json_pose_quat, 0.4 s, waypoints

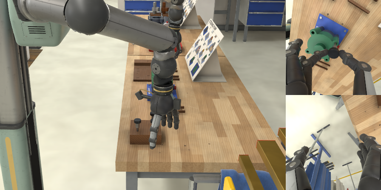R 476 -335 190, 1 2 -100, 43 90 3, 122, tips 0 -71 144, 23 69 147, 0 69 147, -23 69 147. L 547 449 178, -10 -4 -99, 92 39 -10, 22, tips 0 22 145, 23 -77 145, 0 -18 147, -23 -78 145. Base. Camera 415 -1407 806, 0 91 -41, 100 1 1
{"right": {"position": [0.476, -0.335, 0.190], "rotation": [0.002, 0.220, 0.975, 0.013], "gripper": 0.122, "thumb": [0.000, -0.071, 0.144], "index": [0.023, 0.069, 0.147], "middle": [0.000, 0.069, 0.147], "ring": [-0.023, 0.069, 0.147]}, "left": {"position": [0.547, 0.449, 0.178], "rotation": [0.029, -0.552, -0.832, 0.043], "gripper": 0.022, "thumb": [0.000, 0.022, 0.145], "index": [0.023, -0.077, 0.145], "middle": [0.000, -0.018, 0.147], "ring": [-0.023, -0.078, 0.145]}, "base": [0.000, 0.000, 0.000]}

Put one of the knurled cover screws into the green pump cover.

{"right": {"thumb": [0.000, -0.070, 0.145]}, "left": {"position": [0.548, 0.449, 0.168], "gripper": 0.007, "thumb": [0.000, 0.012, 0.142], "index": [0.023, -0.078, 0.145], "middle": [0.000, -0.005, 0.142]}}
